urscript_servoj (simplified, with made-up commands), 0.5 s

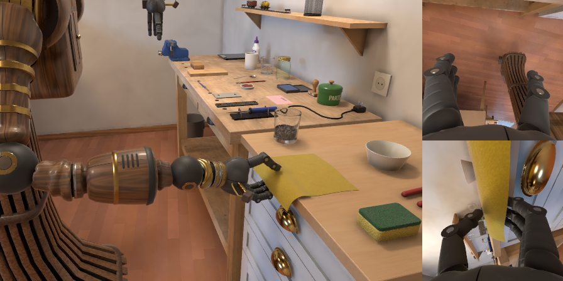R joints -9 39 95 -114 11 -26, 619 -432 890, 96 14 -25, -26 0 -97, 34, tips 0 -27 145, 23 24 147, 0 25 147, -23 25 147. L joints -10 141 121 -47 57 -68, 435 370 1152, 0 0 -100, 0 -100 0, 126, tips 0 76 145, 23 -74 147, 0 -74 147, -23 -74 147. Torso joints 770. Camera 280 -1101 1315, 24 88 -41, 97 -25 1
right: servoj([-0.1606, 0.6883, 1.6618, -1.9909, 0.1859, -0.4458])
right: rq_move(185)
right: set_thumb([0.000, -0.027, 0.145])
right: set_index([0.023, 0.024, 0.147])
right: set_middle([0.000, 0.025, 0.147])
right: set_ring([-0.023, 0.025, 0.147])
left: servoj([-0.1750, 2.4603, 2.1037, -0.8267, 1.0030, -1.1820])
left: rq_move(0)
left: set_thumb([0.000, 0.076, 0.145])
left: set_index([0.023, -0.074, 0.147])
left: set_middle([0.000, -0.074, 0.147])
left: set_ring([-0.023, -0.074, 0.147])
set_torso([0.770])

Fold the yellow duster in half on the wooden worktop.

right: servoj([-0.2003, 0.7299, 1.7145, -2.1424, 0.1701, -0.2522])
right: rq_move(211)
right: set_thumb([0.000, -0.018, 0.143])
right: set_index([0.023, 0.019, 0.145])
right: set_middle([0.000, 0.020, 0.146])
right: set_ring([-0.023, 0.020, 0.145])
